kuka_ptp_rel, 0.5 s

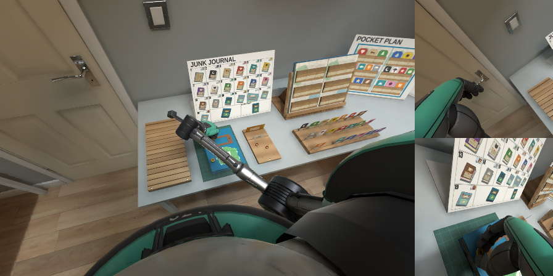R joints 16 5 -37 93 -25 -100 85, 449 -106 21, 0 0 -100, 58 -81 0, 11, tips 14 34 124, 23 60 125, 6 60 125, -10 43 57, -22 42 51. L joints 104 70 -57 116 86 -102 43, 407 275 507, 0 0 -100, -100 0 0, 96, tips 15 12 123, 21 -106 124, 4 -106 125, -13 -107 122, -28 -104 102. Torso joints 359. Base. Head -14 54. Camera 83 -17 579, 54 -14 -83, -25 -97 1

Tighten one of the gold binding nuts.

R: PTP_REL {A1 -0.59, A2 23.10, A3 -3.70, A4 12.94, A5 29.63, A6 29.41, A7 -38.61}
R: GRIP(20.4)
R: SET_thumb({thumb_x 0.1, thumb_y -4.6, thumb_z 0.3})
R: SET_index({index_x 0.2, index_y 4.8, index_z 0.3})
R: SET_middle({middle_x -0.2, middle_y 5.0, middle_z 0.2})
L: PTP_REL {A1 -0.08, A2 0.11, A3 -0.01, A4 -0.04, A5 0.00, A6 0.10, A7 -0.11}
